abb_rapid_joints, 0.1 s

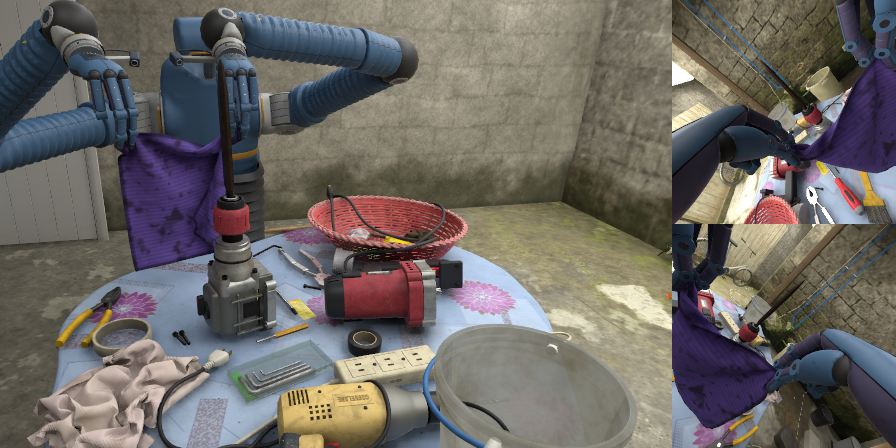R joints 105 40 -50 97 62 -75 26, 900 -184 1013, 32 13 -94, 86 37 35, 0, tips 14 33 144, 23 46 143, 6 45 143, -9 36 58. L joints 136 27 -92 100 58 -85 80, 849 4 1014, 34 5 -94, -93 -11 -34, 0, tips 14 -35 143, 24 -46 143, 5 -46 143, -9 -36 57. Torso joints 101. Camera 1753 -85 1203, -88 28 -38, 28 96 4
T_ROB_R: MoveAbsJ [104.6,39.9,-50.4,97.0,62.0,-75.4,26.3], vmax, fine, tool0;
T_ROB_R: g_MoveTo 0.0;
T_ROB_R: Set_thumb [14.5,33.2,143.9];
T_ROB_R: Set_index [23.2,45.5,143.1];
T_ROB_R: Set_middle [5.7,45.0,142.7];
T_ROB_R: Set_ring [-8.8,36.3,58.0];
T_ROB_L: MoveAbsJ [136.2,26.6,-92.4,100.0,58.3,-85.2,80.5], vmax, fine, tool0;
T_ROB_L: g_MoveTo 0.0;
T_ROB_L: Set_thumb [14.0,-34.7,143.5];
T_ROB_L: Set_index [24.0,-46.3,142.8];
T_ROB_L: Set_middle [5.4,-46.2,142.6];
T_ROB_L: Set_ring [-8.8,-36.0,57.4];
Set_torso [100.9];

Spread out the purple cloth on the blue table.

T_ROB_R: g_MoveTo 0.5;
T_ROB_R: Set_thumb [16.4,55.2,141.3];
T_ROB_R: Set_index [20.5,34.9,138.2];
T_ROB_R: Set_middle [5.4,34.8,137.0];
T_ROB_R: Set_ring [-8.8,36.4,58.0];
T_ROB_L: Set_thumb [16.8,-56.9,140.7];
T_ROB_L: Set_index [20.8,-35.7,137.8];
T_ROB_L: Set_middle [5.2,-35.5,136.7];
T_ROB_L: Set_ring [-8.8,-36.1,57.3];
